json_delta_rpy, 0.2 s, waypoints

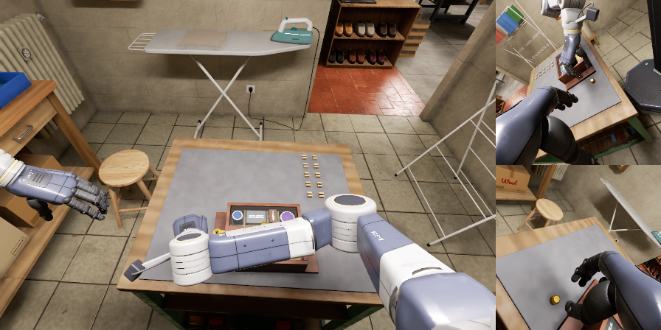R 387 120 100, 5 0 -100, 96 27 5, 31, tips 15 24 124, 24 69 125, 6 70 125, -10 40 66, -22 39 60. L 430 365 211, 0 0 -100, 3 100 0, 96, tips 15 12 123, 21 -106 124, 4 -106 125, -13 -107 122, -28 -104 102. Base. Camera 113 -4 697, 67 -6 -74, -9 -100 0

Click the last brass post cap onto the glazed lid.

{"right": {"position": {"x": 0.2, "y": 0.9, "z": -15.7}, "rotation": {"roll": 0.4, "pitch": -0.2, "yaw": 0.1}, "thumb": {"thumb_x": 0.1, "thumb_y": -0.1, "thumb_z": 0.0}, "index": {"index_x": 0.4, "index_y": -0.8, "index_z": 0.0}, "middle": {"middle_x": 0.0, "middle_y": 0.1, "middle_z": 0.0}, "ring": {"ring_x": -0.1, "ring_y": 0.3, "ring_z": -0.7}, "little": {"little_x": 0.3, "little_y": -0.1, "little_z": 0.1}}, "left": {"position": {"x": -0.1, "y": -0.8, "z": 0.1}}}
